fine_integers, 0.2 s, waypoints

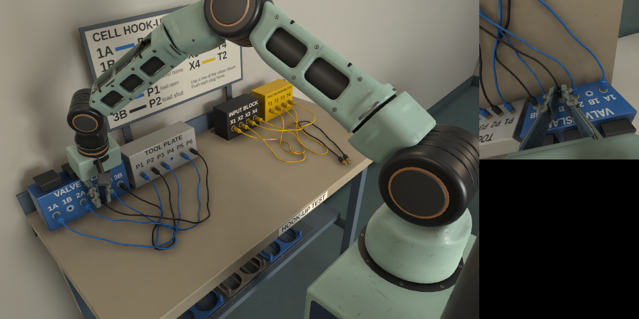R 676 219 55, 33 -1 -95, 0 100 -1, 13. Base. Camera -83 446 620, 61 -56 -55, -69 -72 -4
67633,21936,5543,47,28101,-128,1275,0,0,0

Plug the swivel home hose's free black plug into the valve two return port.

68837,21881,5643,40,27938,-81,0,26,2,-2
